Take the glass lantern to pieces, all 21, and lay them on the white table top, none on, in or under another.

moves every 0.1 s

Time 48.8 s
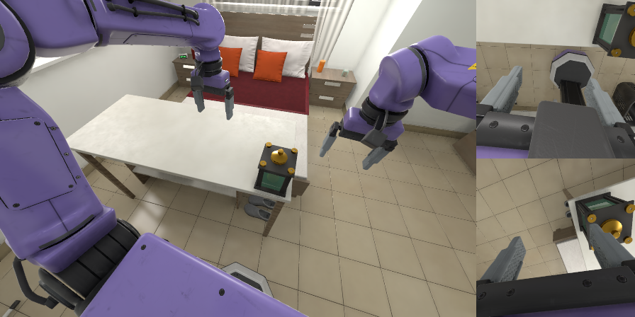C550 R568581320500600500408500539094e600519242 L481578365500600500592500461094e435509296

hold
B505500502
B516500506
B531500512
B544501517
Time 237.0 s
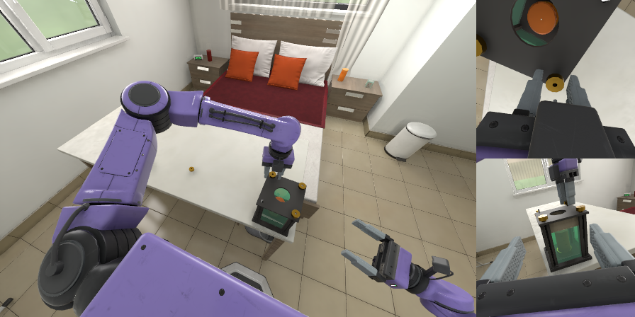C550 R580624283422497563563500578094e615592172 L531627336500600500401500513037e450551331

hold
hold
hold
L499500500500500500497
hold
L500500500500500500497
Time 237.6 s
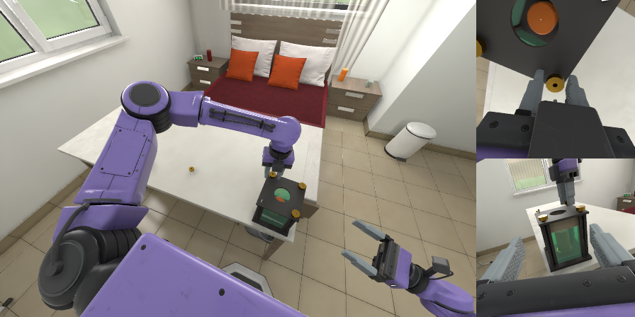C550 R580624283422497563563500578094e615592172 L531627336500600500401500513034e450551331

L500500500500499500497
L500500500500499500497
L500500500500500500497
L500500499500500500497
L500500499500500500497
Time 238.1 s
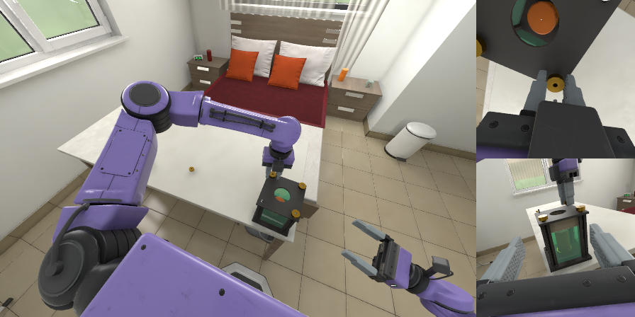C550 R580624283422497563563500578094e615592172 L531627336500600500401500513027e450551331

L500500500500500500497
L500500500500500500497
L500500500500500500497
hold
L500500500500500500497
L500500500500500500497
L500500500500500500497
L500500500500500500497
L500500500500500500497
L500500500500500500497
L500500500500500500497
L500500500500500500497
L500500500500500500497
L500500500500496500497
L500500500500477500497
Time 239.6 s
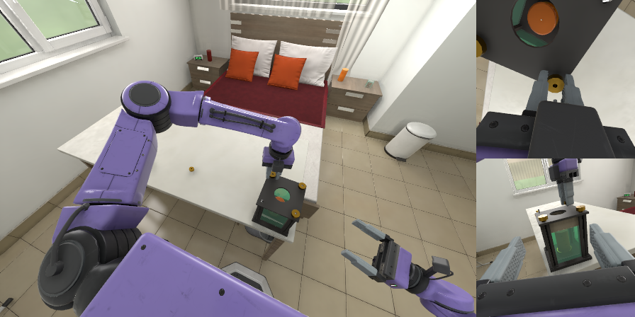C550 R580624283422497563563500578094e615592172 L531627336500600500401500511023e450551331

L500500500500455500497
L500500500500440500497
L500500500500434500500
L500500500500433500500
L500500500500433501500
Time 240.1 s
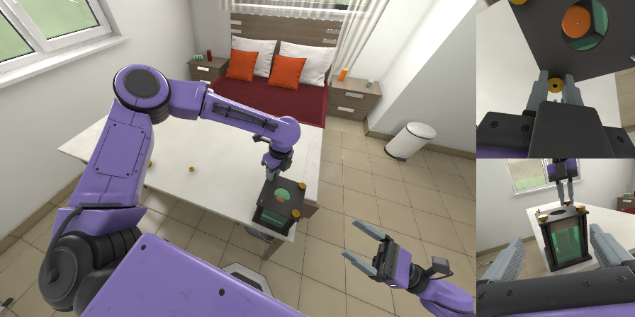C550 R580624283422496563563500578094e615592172 L532627336501600500426500432023e454540327

L500500500500434501500
L500500500500434501500
L500500500500434500500
L500500500500433500500
L500500500500433500500
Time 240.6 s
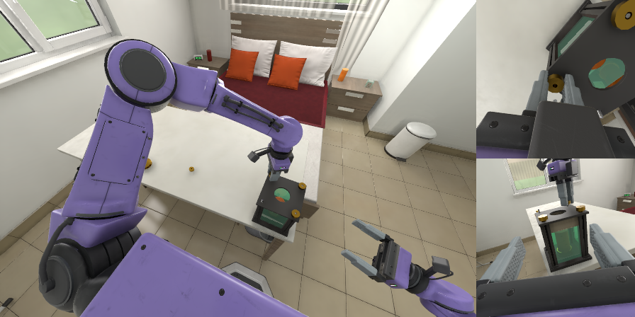C550 R580624283422497563563500578094e615592172 L532627336500600500522500402023e462529318

L500500500500433500500
L500500500500434500497
L500500500500434500497
L500499500500437500500
L500499500500456500500
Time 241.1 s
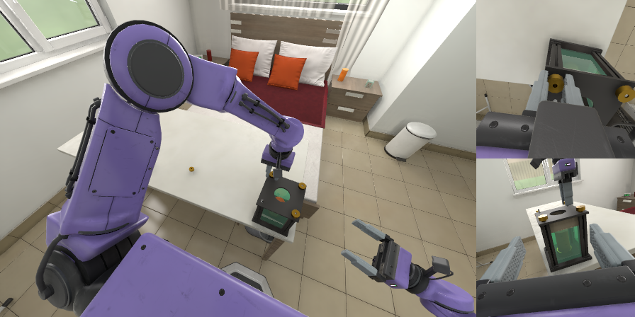C550 R580624283422497563563500578094e615592172 L532627336500600500595500469023e472521306

hold
L500500500
hold
hold
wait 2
L500499500
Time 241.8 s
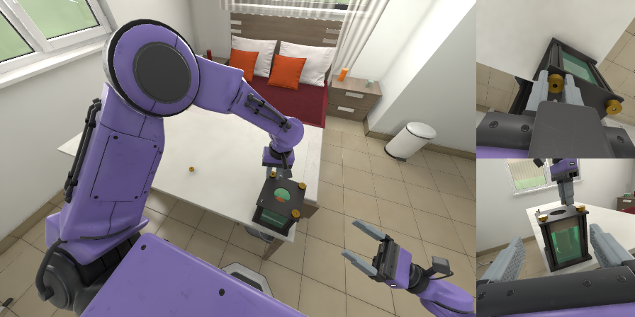C550 R580624283422497563563500578094e615592172 L531627336500600500599500487023e474520304

L500498499
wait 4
L500499500
hold
L500498500
hold
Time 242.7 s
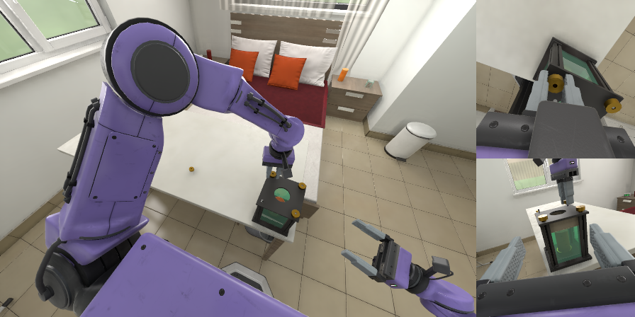C550 R580624283422496563563500578094e615592172 L531626336500600500599500487023e473520304

hold
L499499500
hold
hold
L500499500
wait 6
L500500500500500500505
L500499500
L500498500
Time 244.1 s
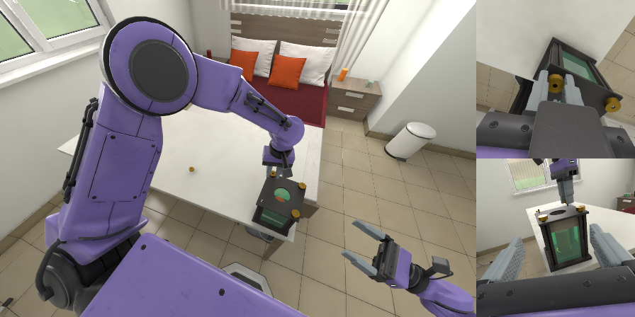C550 R580624283422497563563500578094e615592172 L531625336500600500599500487023e473519304

L500497500
L500496500
L500495500
L499495500
L499495500
